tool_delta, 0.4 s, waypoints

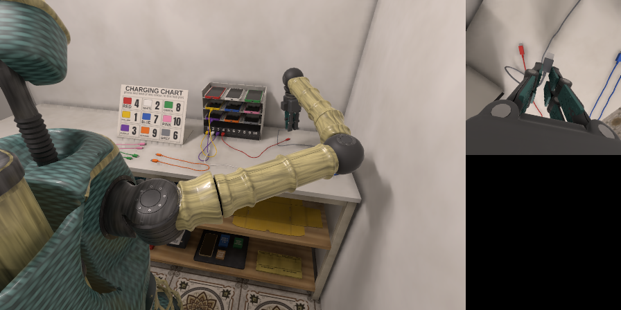R 295 512 1076, 14 99 4, 26 0 -97, 15. Base. Camera 1392, 1 54 84, 100 -3 0

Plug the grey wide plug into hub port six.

R390500497508500445492 B500500500
